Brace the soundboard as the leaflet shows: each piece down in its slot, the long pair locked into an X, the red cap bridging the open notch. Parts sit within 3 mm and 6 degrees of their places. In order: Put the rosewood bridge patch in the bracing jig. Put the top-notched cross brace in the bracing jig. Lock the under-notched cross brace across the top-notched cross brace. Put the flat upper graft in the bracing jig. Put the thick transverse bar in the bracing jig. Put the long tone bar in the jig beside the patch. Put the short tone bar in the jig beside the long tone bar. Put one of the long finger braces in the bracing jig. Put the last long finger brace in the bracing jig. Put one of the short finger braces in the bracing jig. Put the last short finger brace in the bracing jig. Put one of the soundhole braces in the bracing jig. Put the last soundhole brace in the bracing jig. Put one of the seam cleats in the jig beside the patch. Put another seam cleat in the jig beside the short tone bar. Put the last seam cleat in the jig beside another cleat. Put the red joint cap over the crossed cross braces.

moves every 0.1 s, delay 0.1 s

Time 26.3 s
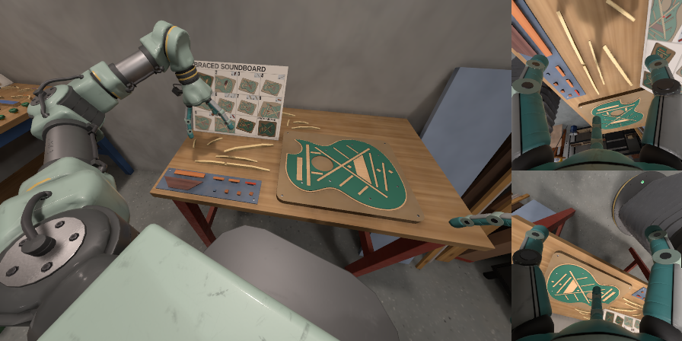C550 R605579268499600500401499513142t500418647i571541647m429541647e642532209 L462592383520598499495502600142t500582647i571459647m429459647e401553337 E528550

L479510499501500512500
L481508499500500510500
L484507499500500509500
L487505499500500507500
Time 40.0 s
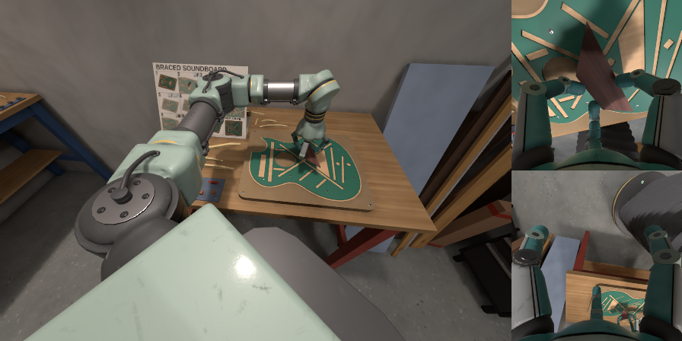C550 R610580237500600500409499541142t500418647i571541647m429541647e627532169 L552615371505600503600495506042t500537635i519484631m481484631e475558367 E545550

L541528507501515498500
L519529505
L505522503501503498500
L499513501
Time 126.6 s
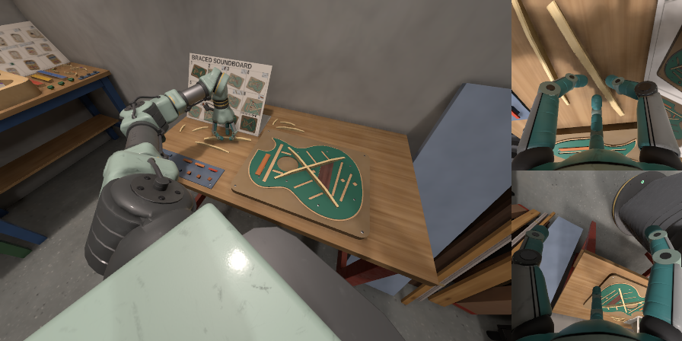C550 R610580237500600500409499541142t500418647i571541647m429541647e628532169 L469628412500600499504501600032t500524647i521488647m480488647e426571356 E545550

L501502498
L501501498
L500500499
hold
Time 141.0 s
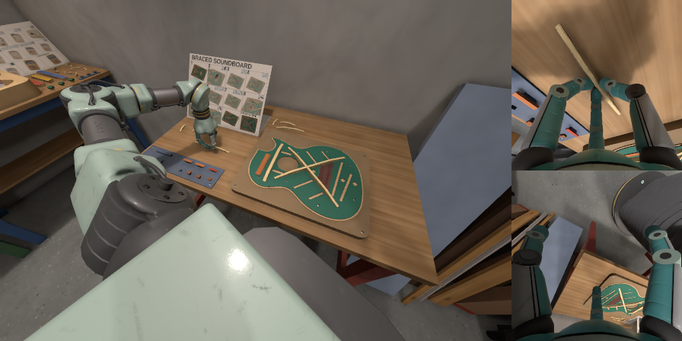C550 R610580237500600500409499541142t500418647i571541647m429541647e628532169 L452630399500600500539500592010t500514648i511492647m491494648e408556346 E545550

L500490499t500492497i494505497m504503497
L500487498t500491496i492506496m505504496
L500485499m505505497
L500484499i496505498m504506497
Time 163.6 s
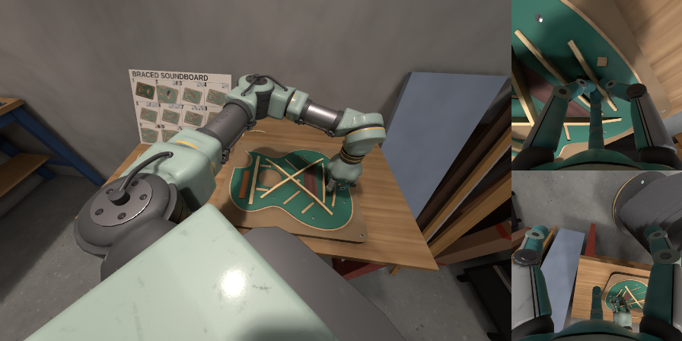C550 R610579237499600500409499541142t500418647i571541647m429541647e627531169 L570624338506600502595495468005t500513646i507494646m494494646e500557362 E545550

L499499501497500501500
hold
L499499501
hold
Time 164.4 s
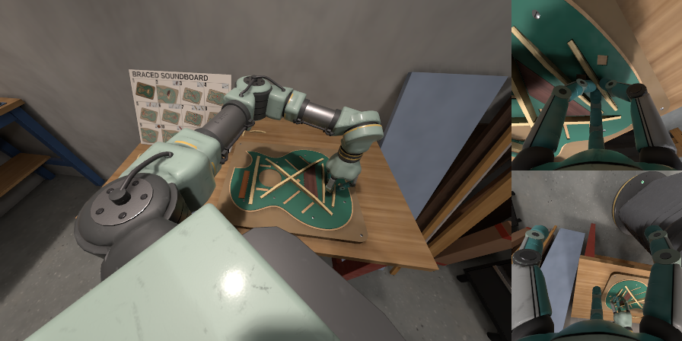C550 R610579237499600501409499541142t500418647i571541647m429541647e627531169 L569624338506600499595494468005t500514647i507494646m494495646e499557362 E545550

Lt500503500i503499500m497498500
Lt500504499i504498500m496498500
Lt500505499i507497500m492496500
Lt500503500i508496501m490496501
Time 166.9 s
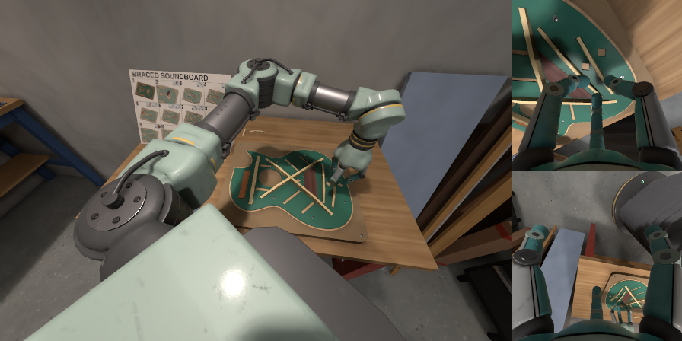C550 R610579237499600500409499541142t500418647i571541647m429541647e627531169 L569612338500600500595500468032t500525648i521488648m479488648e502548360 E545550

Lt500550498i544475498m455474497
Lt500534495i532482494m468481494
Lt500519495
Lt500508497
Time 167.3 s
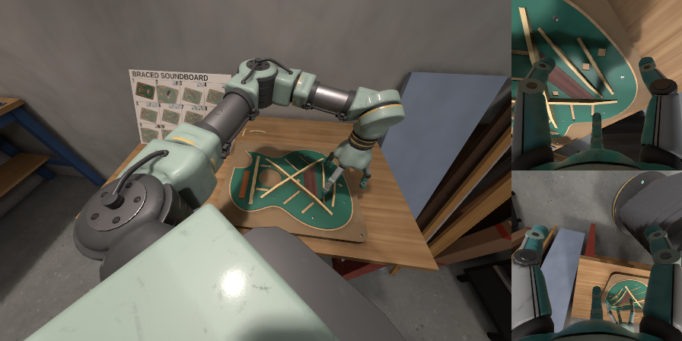C550 R610579237499600500409499541142t500418647i571541647m429541647e627531169 L569612338500600500595500468139t500577648i567462648m432461648e502548361 E545550

hold
hold
L490499513500492500500t500494500i496502500m504502500
L480499527500483500500t500486500i489506500m510506500
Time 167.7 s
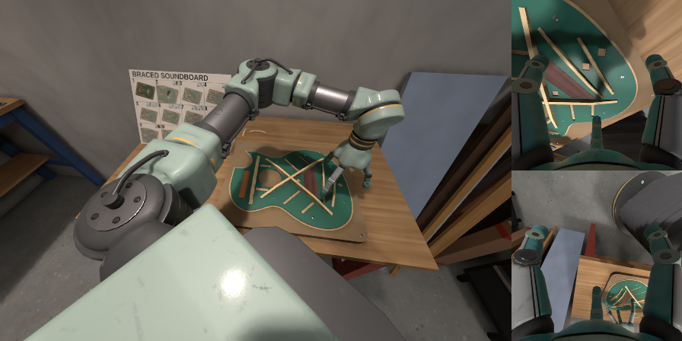C550 R610579237499600501409499541142t500418647i571541647m429541647e627531169 L569612338500600500595500468142t500583646i570460646m429459647e502548361 E545550

L467500545500473500500m510506500
L458500556500467500500t500490500i490506500m509505500
L452500563500463500500t500494500i490506500m509505500
L449499565500462500500t500495500i490506500m510506500
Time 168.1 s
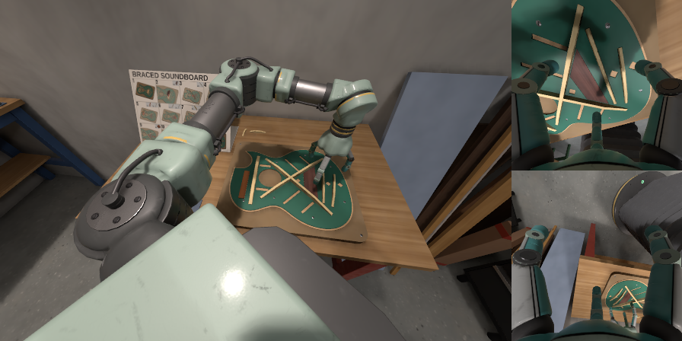C550 R610579237499600501409499541142t500418647i571541647m429541647e627531169 L559613353500600500600500499119t500567647i558467647m441466647e491549364 E545550

L449500565500461500500t500495500i490506500m510505500
L449501565500461500500t500494500i490506500m510505500
L448501565501461500500t500493500i490506500m510506500
L447500566501461500500t500492500i490506498m510506500
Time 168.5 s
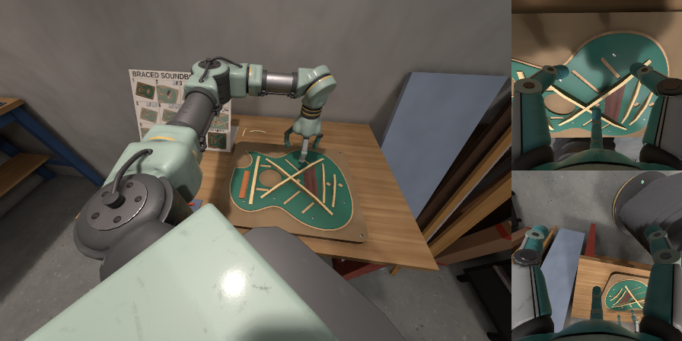C550 R610579237500600501409499541142t500418647i571541647m429541647e627531169 L543613375500600499590500543095t500560647i545474647m453473647e474550367 E545550

L447500565501461500500t500491500i490506493m510506496
L449500563500461500500t500491500i490506489m510506491
L450502563500461500500t500491500i489506488m510506487
L451503564500461501500t500489494i490506492m510506489
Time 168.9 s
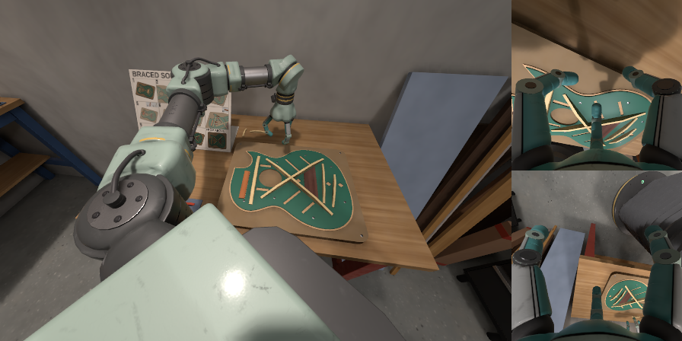C550 R610579237500600500409499541142t500418647i571541647m429541647e627531169 L526614397500600499562500578067t500549647i531482638m467481641e462551367 E545550

L450503565501461501500t500488490i490505496m510506494
L452505562501463501500t500488488i494503499m510506498
L462515549501471500500t500488491i495502500m505503500
L474524532501480500500t500491495i496502500m504503500
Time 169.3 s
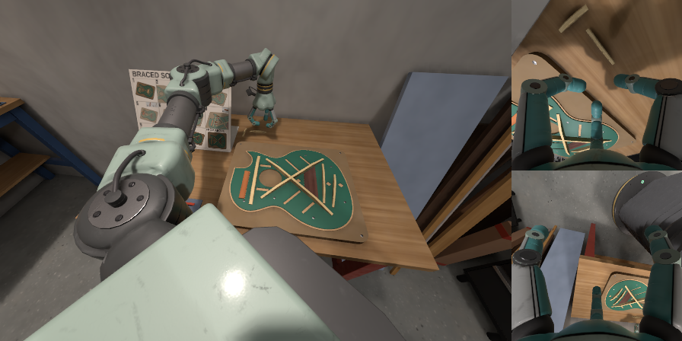C550 R610579237500600500409499541142t500418647i571541647m429541647e627531169 L509616419500600499523501597039t500534636i521488632m479488633e460553367 E545550

L486524516t500493498i497502500m503502500
L494517506t500495500m502501500
L498509501t500496500
L500505499t500497500
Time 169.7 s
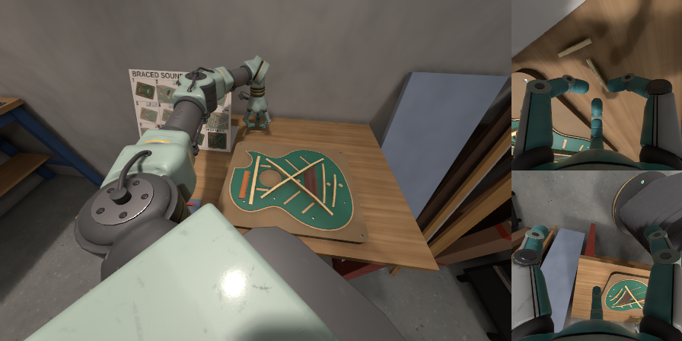C550 R610579237500600500409499541142t500418647i571541647m429541647e627531169 L504623425500600499510501599029t500525633i518489632m482490633e463557367 E545550

Lt500496498i497502498m503502498
Lt500497500i500500501m501500500
Lt500499500i498501499m502501499
Lt500500501i501499501m499499501
hold
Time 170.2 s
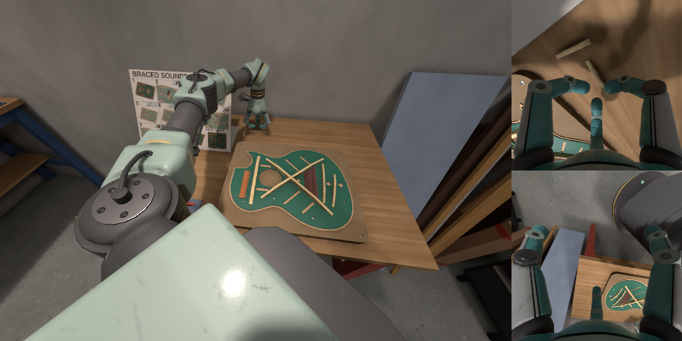C550 R610579237500600500409499541142t500418647i571541647m429541647e627531169 L504624425500600500510500599024t500521633i517490632m483490632e463558367 E545550

hold
hold
L500498498
L500498497
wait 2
L500498498
hold
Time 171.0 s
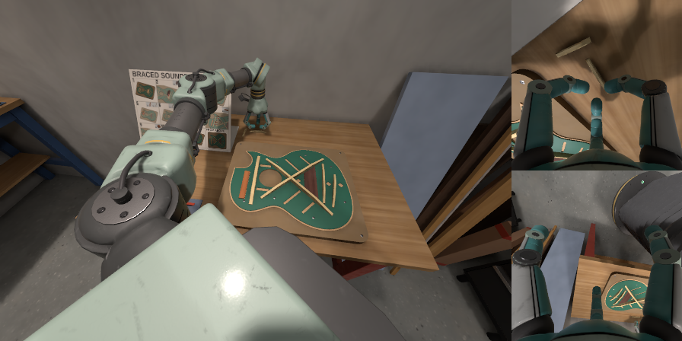C550 R610579237500600500409499541142t500418647i571541647m429541647e627531169 L505624425500600500510500599025t500521633i517490633m483490633e463558367 E545550

hold
L500506498
L500514499
L500518499
L500517499500499500500
L499512499
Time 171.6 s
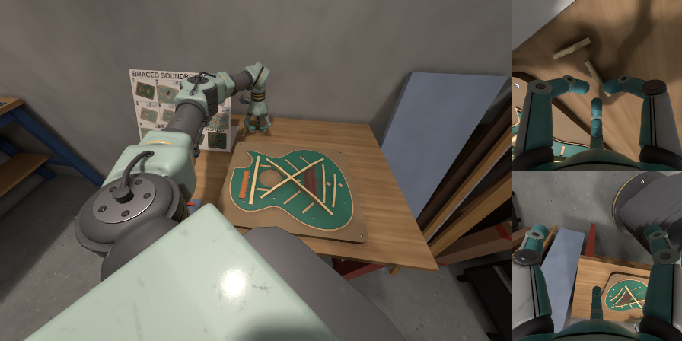C550 R610579237500600500409499541142t500418647i571541647m429541647e627531169 L505628425500600500510500599025t500521633i517490633m483490633e464560367 E545550

L500507499
L500504499
hold
L500501498
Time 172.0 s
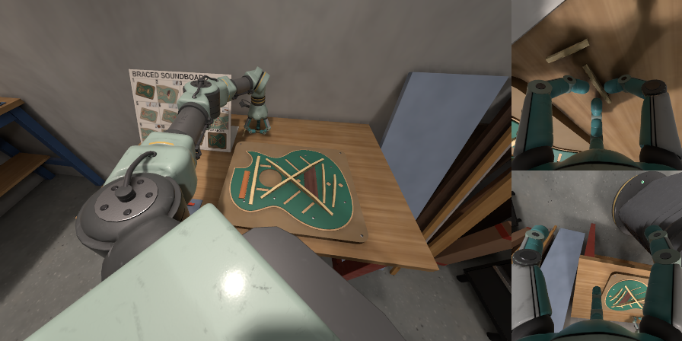C550 R610579237500600500409499541142t500418647i571541647m429541647e627531169 L505632425500600500509500600025t500521633i517490633m483490633e465562367 E545550

hold
hold
hold
Lt500495500i497502500m504502500
Li496503500m504503500
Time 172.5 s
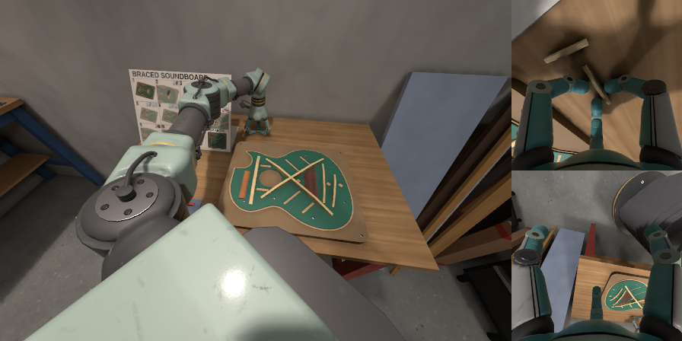C550 R610579237500600500409499541142t500418647i571541647m429541647e627531169 L505632425500600500509500600025t500521633i517490633m483490633e465562367 E545550

Lt500495500i496503500m504503500
Lt500496500i496503500m504503500
Lt500496500i495502500m505502500
Lt500496500i495502500m505502500
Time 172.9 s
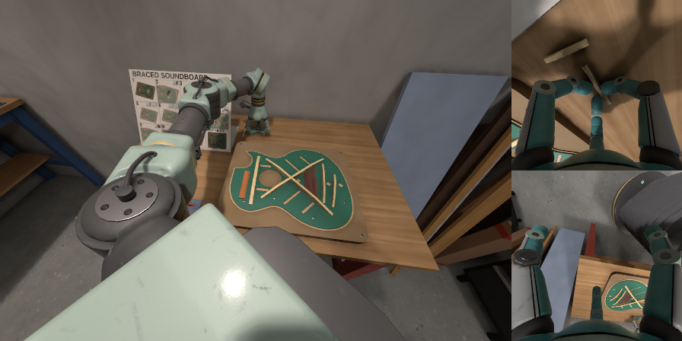C550 R610579237500600500409499541142t500418647i571541647m429541647e627531169 L505632425500600500509500600014t500515633i513493633m487493633e465562367 E545550

Lt500496500i495503500m505503500
Lt500501500i495503500m500501500
Li495504499
L499497498t500498498i499502498m502502498
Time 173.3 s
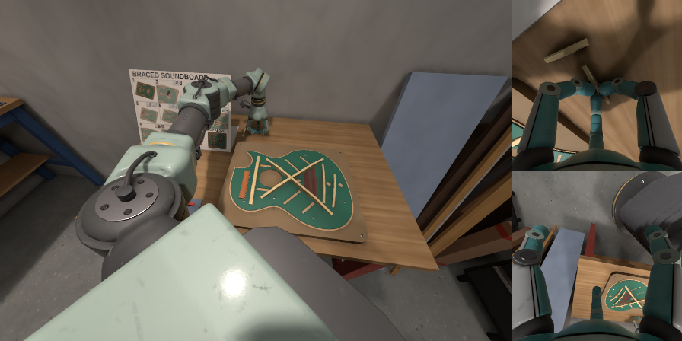C550 R610579237500600500409499541142t500418647i571541647m429541647e627531169 L505632425500600500509500600007t500513634i509494634m491494634e465562367 E545550

L499495499t500495498i497503497m505503497
L499491499t500495498i498503497
L500487499
L499484499
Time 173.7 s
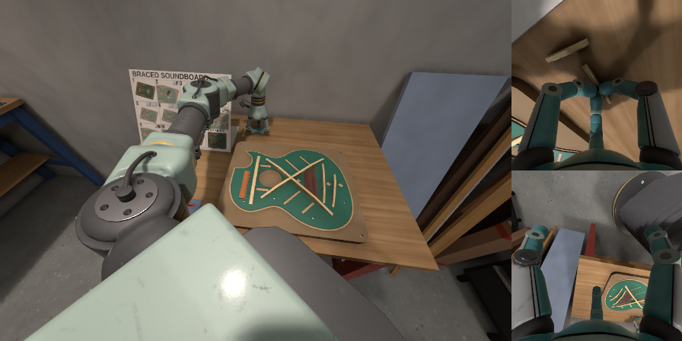C550 R610579237500600500409499541142t500418647i571541647m429541647e627531169 L505631425500600500509500600005t500513633i507495633m493494632e465562367 E545550

L499483498m502503498
L499484498
L499486498
hold
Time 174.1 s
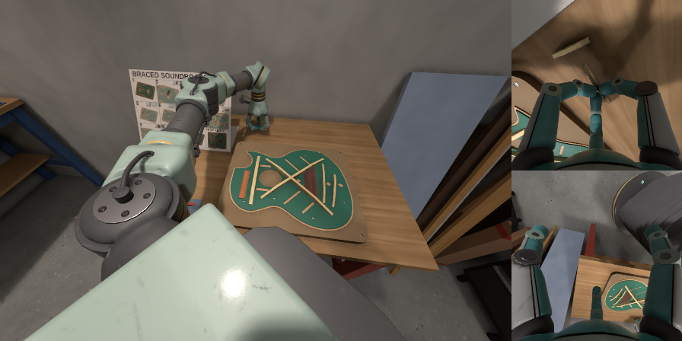C550 R610579237500600500409499541142t500418647i571541647m429541647e627531169 L505626425500600500510500600005t500513633i507495633m493495632e464559367 E545550

hold
hold
hold
L501484496500502500500
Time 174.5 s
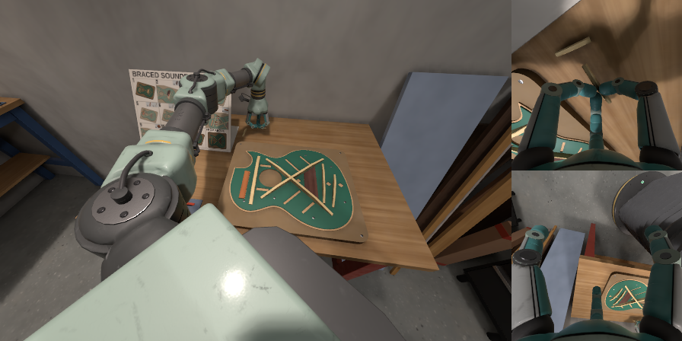C550 R610579237500600500409499541142t500418647i571541647m429541647e627531169 L505625425500600500509500600005t500513633i507495633m493495632e464558367 E545550

L504471490500504499500
L512465474500511498500
L521469457500519496500
L529480443500524495500
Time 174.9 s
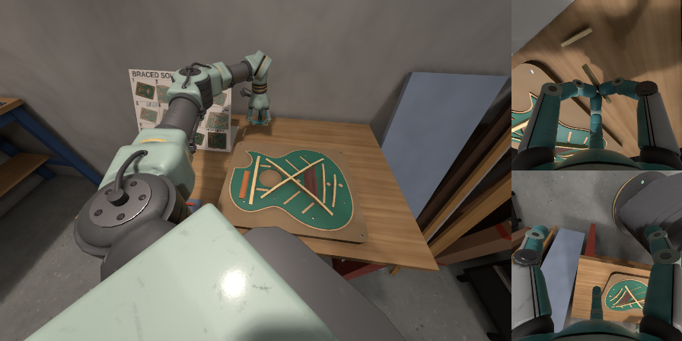C550 R610579237500600500409499541142t500418647i571541647m429541647e627531169 L507617421501600500517500599005t500513633i507495633m493495632e460555367 E545550

L534489436499526495500
L538494433498527495500
L540496431498527495500
L539498431497527494500
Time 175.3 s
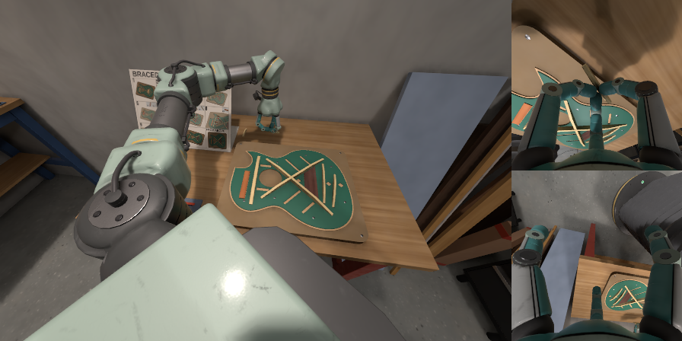C550 R610579237500600500409499541142t500418647i571541647m429541647e628531169 L519613400506600498545499589004t500513633i507495633m493495632e453553367 E545550

L536499433497527494500
L535501434497527495500
L533504437497526496500
L527513449497521496500
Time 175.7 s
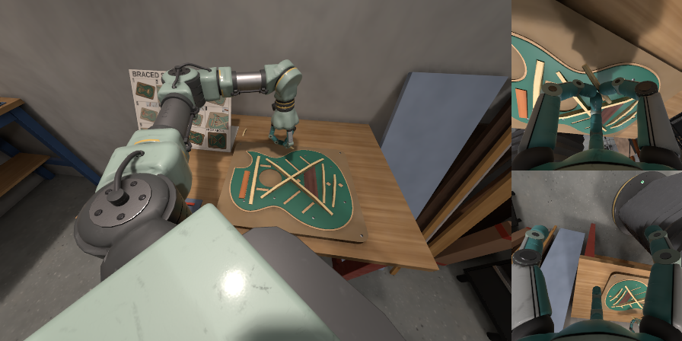C550 R610579237500600500409499541142t500418647i571541647m429541647e627531169 L532613378511599493570497571004t500513633i507495633m493495632e455554367 E545550

L518521463497514497500
L509523480
L503518491499503499500
L500511497
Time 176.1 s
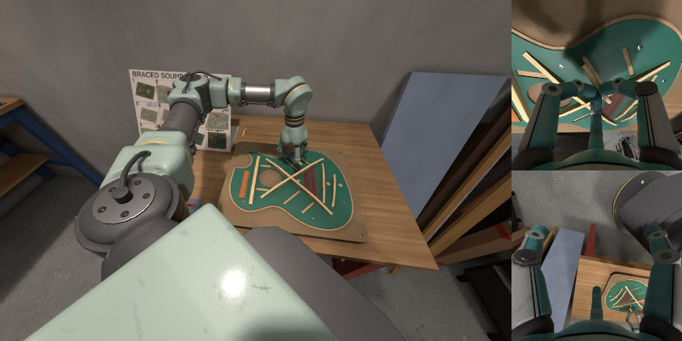C550 R610579237499600500409499541142t500418647i571541647m429541647e627531169 L538620366512599489581497559004t500513633i507495633m493495632e460558367 E545550

L498506498
hold
hold
L499499500
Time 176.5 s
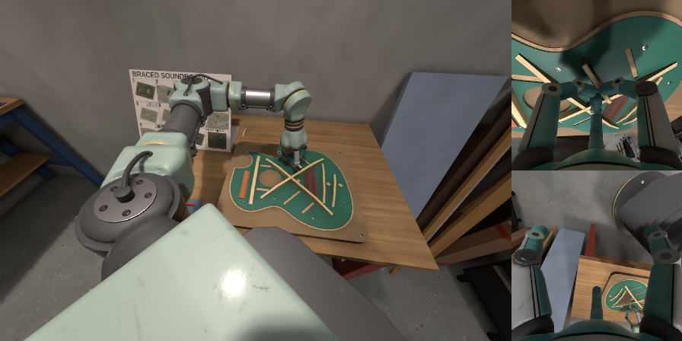C550 R610579237500600500409499541142t500418647i571541647m429541647e627531169 L538622366512599488581497558004t500513634i507495633m493495632e460560367 E545550

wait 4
L499499500
hold
hold
L499500500497501503500
L498501500495501505500
L499502499495501505500
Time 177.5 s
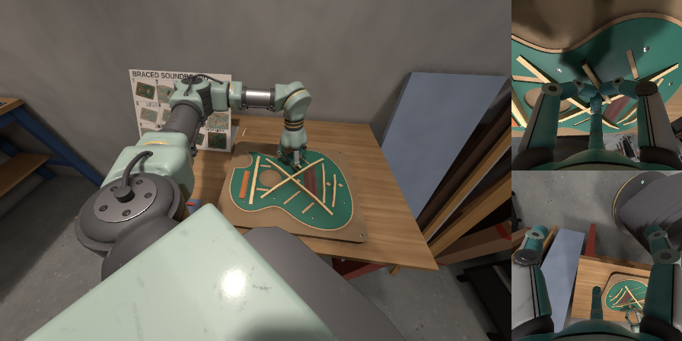C550 R610579237500600500409499541142t500418647i571541647m429541647e627531169 L538622366511599487581499558004t500513634i507495633m493495632e460560367 E545550

L498503499
L499504499
L499504499
L500503500
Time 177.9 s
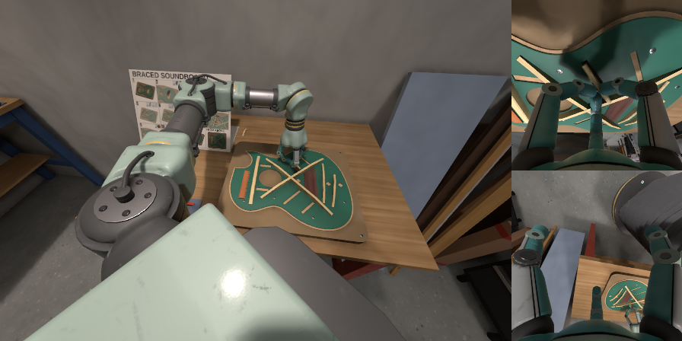C550 R610579237500600500409499541142t500418647i571541647m429541647e627531169 L537624366507598483582504558004t500513634i507495633m493495632e463560367 E545550

L501502501
L501502502501500499500
L501502502501500498500
L499502501502499497500
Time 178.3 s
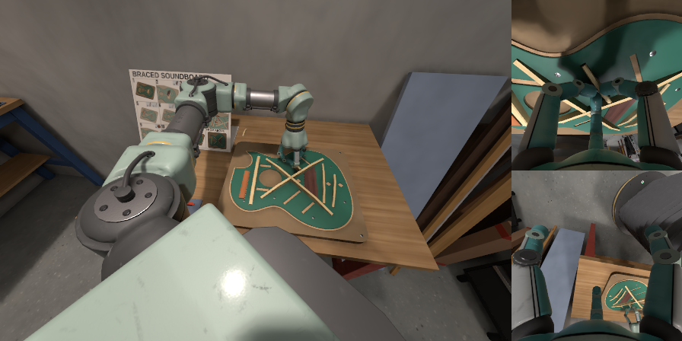C550 R610579237500600500409499541142t500418647i571541647m429541647e627531169 L538625366508598483582503558004t500513634i506495633m493495632e463561367 E545550

L497501500503499496500
L496501501503499496500
L496501501503500497500
L496501501505500499500
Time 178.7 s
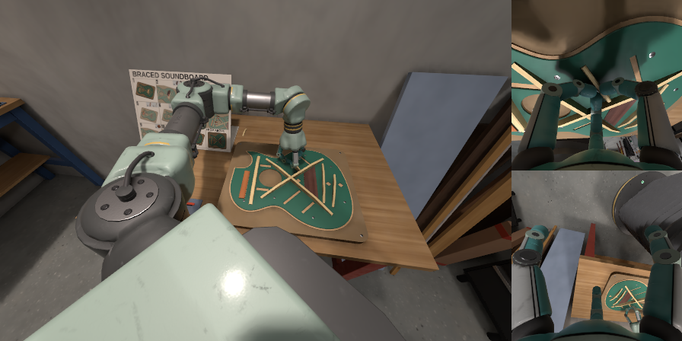C550 R610579237500600500409499541142t500418647i571541647m429541647e627531169 L538626367512598486581499558004t500513634i506495632m493495632e461562367 E545550

L497502500508500502500
L499502498509499504500
L500502497509499505500
L500502497507500504500
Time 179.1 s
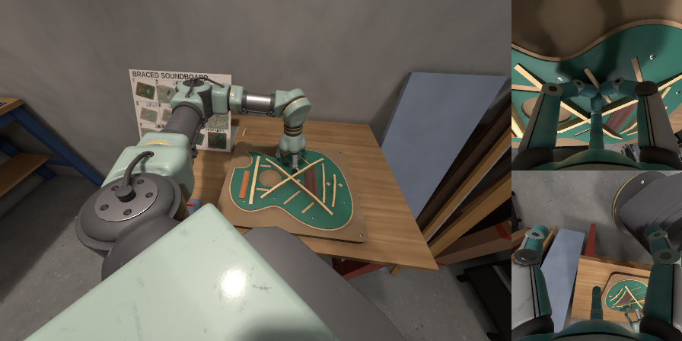C550 R610579237500600500409499541142t500418647i571541647m429541647e627531169 L537627367510599495581495558004t500513634i506495632m493495632e460561367 E545550

hold
hold
hold
hold
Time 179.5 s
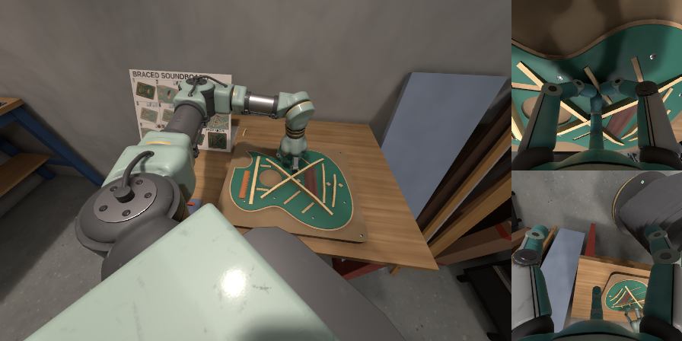C550 R610579237500600500409499541142t500418647i571541647m429541647e627531170 L537627367507600500581494558004t500513634i506495632m493495631e462560367 E545550

Lt500498499i499502499m501501500
Lt500499500i499500500m501500500
Lt500502500i501499500m499499500
Lt500503500i503498500m497498500
Lt500505500i504498500m496498500
Lt500506500i507496500m494497501
Lt500502499i506498500m494498501
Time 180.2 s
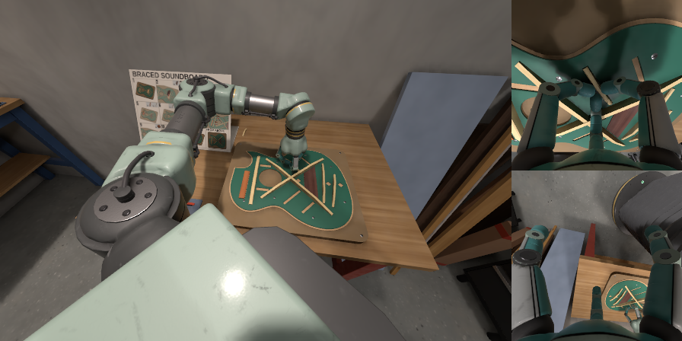C550 R610579237499600500409499541142t500418647i571541647m429541647e627531169 L537627367507600499581495558010t500516634i509493633m491494631e463561367 E545550

hold
hold
Lt500499500
hold
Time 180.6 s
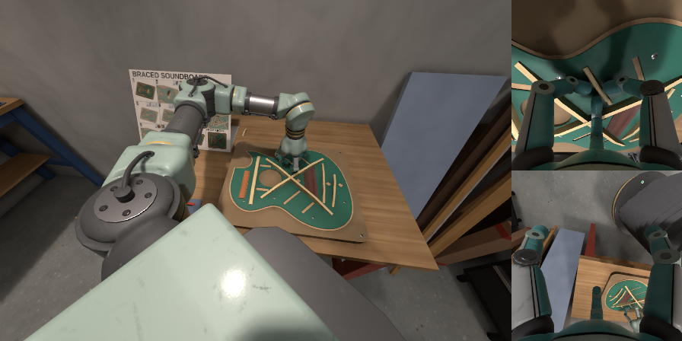C550 R610579237500600500409499541142t500418647i571541647m429541647e627531169 L537627367507600499581495558019t500518633i515491633m485492632e463561367 E545550

hold
L500498499
L500496499
L500493499
L500489499
L497480499500499500500
L491467501500497500500
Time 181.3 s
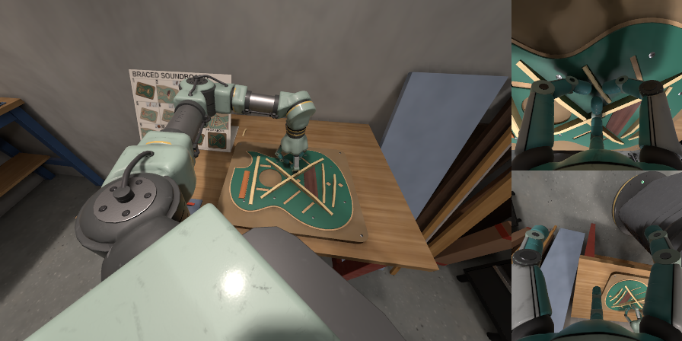C550 R610579237500600500409499541142t500418647i571541647m429541647e627531169 L538626367507600499581495558019t500518633i515491633m485492632e463560367 E545550

L474462504500492500500
L450467506500483501500
L429479508499476501500
L417488508499472501500
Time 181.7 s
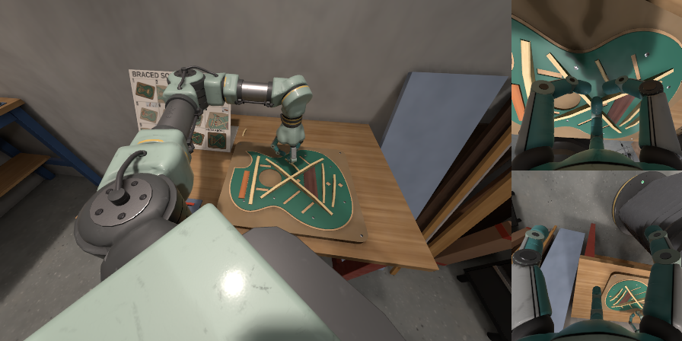C550 R610579237499600500409499541142t500418647i571541647m429541647e627531169 L530615368507600500576495564019t500518633i515491633m485492632e455555367 E545550

L413494509499470501500
L412498510500470502500
L413499510499470502500
L415500510499470502500
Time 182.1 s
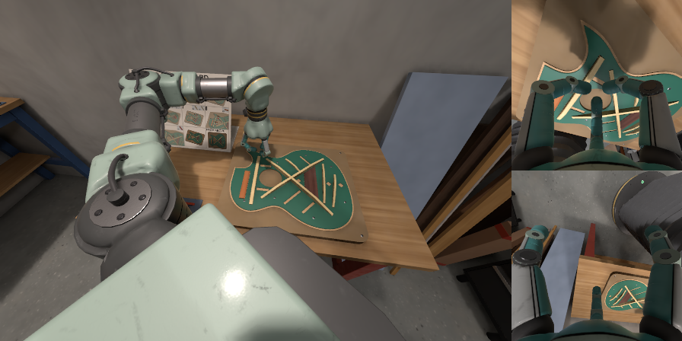C550 R610579237500600500409499541142t500418647i571541647m429541647e628531169 L503613371505600501551496586019t500518633i515491633m485492632e429554359 E545550

L415500510499470502500
L413499511499469502500
L412498512499470502500
L411496513499470501500
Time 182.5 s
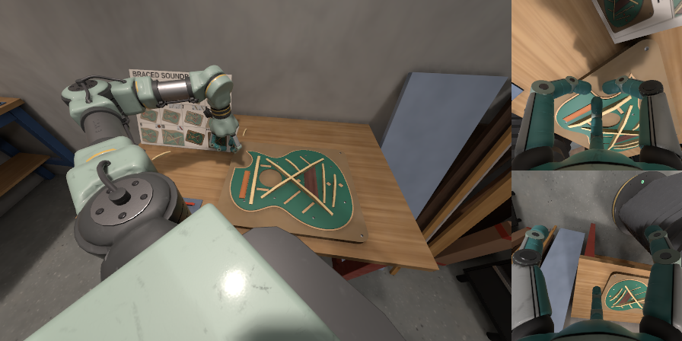C550 R610579237500600500409499541142t500418647i571541647m429541647e628531169 L474613375503600502518498598019t500518633i515491633m485492632e407554345 E545550

L411496513499470501500
L410497512500470501500
L411499511499470502500
L412500511499470502500e478497466
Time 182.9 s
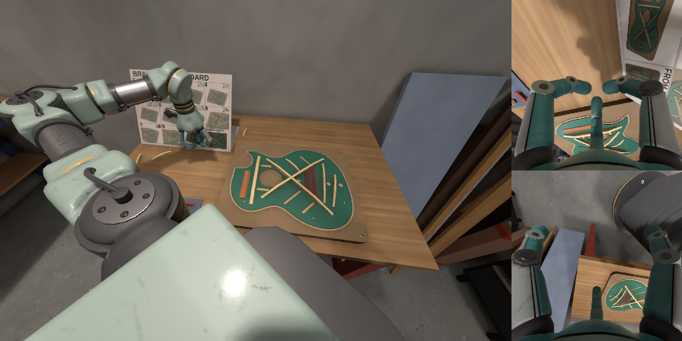C550 R610579237500600500409499541142t500418647i571541647m429541647e628531170 L444612380502600501483499599019t500518633i515491633m485492632e393552329 E545550

L413501511499470501500e484500473
L414502511499470501500e488501478
L425509509499474501500
L444522506500481501500
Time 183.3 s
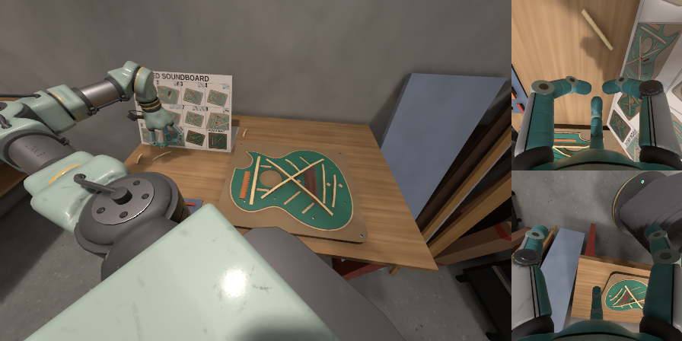C550 R610580237500600500409499541142t500418647i571541647m429541647e628532170 L415614384501600500450500587019t500518633i515491633m485492632e387552319 E545550

L467528503500488501500
L485525501
L497516499
L501509498
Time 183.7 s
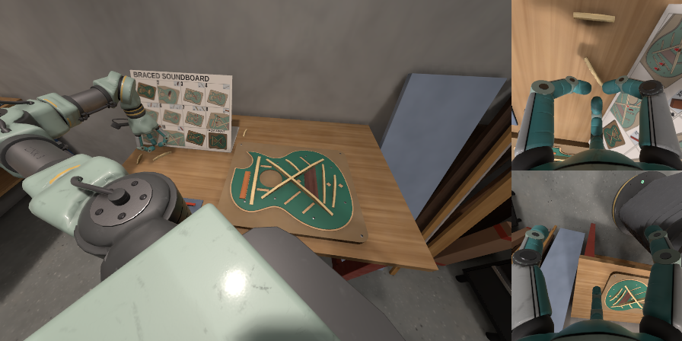C550 R611580237500600500409499541142t500418647i571541647m429541647e628532170 L400622386501600499435501576019t500518633i515491633m485492632e386554317 E545550

L501504498
hold
hold
L500499499
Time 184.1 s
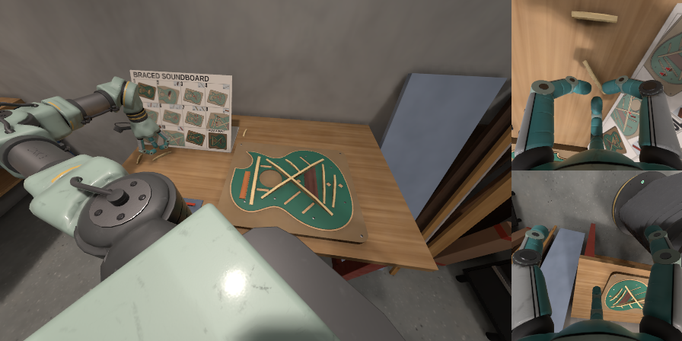C550 R611580237500600500409499541142t500418647i571541647m429541647e628532170 L400625386500600499435500576019t500518633i515491633m485492632e386555318 E545550

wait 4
L501498498
hold
L501498498
hold
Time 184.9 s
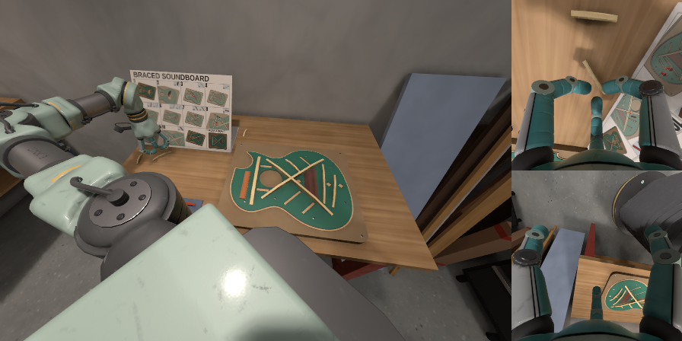C550 R611580237500600500409499541142t500418647i571541647m429541647e628532170 L400625386500600499435500576019t500518633i515491633m485492632e386555318 E545550

L500498498
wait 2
L502506498500501500500t500503500i503498500m497498501
L503513497
L504517497500502500500e501510500
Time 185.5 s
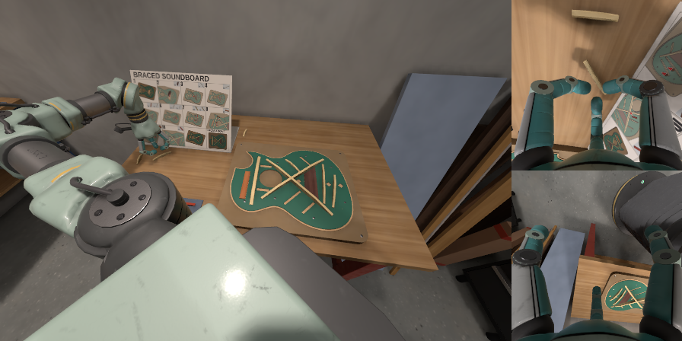C550 R611580237500600500409499541142t500418647i571541647m429541647e628532170 L401626386500600499435500576022t500519633i516490633m484491632e386555317 E545550

L504516497i501500500m499499500e501510501
L503512498e501507501
L501508498e501502502
L501505498
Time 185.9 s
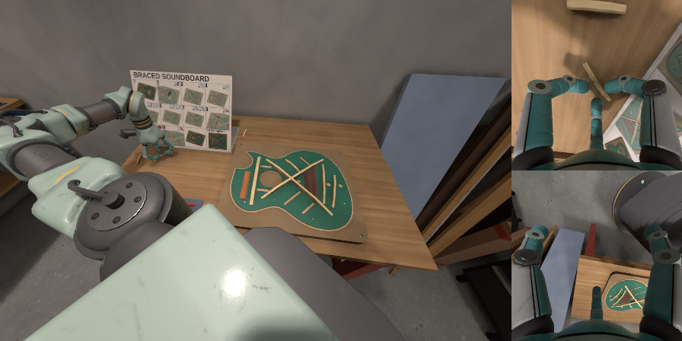C550 R611580237500600500409500541142t500418647i571541647m429541647e628532170 L402632385500600499436501577025t500521633i518490633m483490633e386558318 E545550

L500503498
L501501498
hold
hold
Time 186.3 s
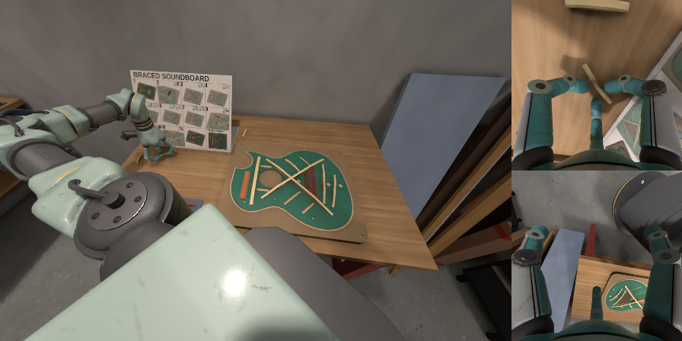C550 R611580237500600500409499541142t500418647i571541647m429541647e628532170 L402633385500600499437500577025t500521633i518490633m483490633e386558318 E545550

hold
Lt500495500i496502500m504502500
Lt500494500m504503500
Li496502500m504503500
Lt500496500i495503500m504503500
Lt500496500m505503500
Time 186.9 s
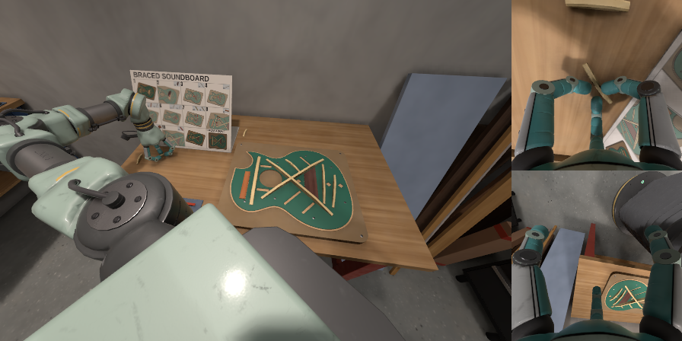C550 R611580237500600500409499541142t500418647i571541647m429541647e628532170 L402633385500600499437500577016t500515633i514492633m486492633e386558318 E545550

Lt500496500i495503500m505503500
Lt500495500i495503500m505503500
Lt500500499i495503499m500500499
Li495504499
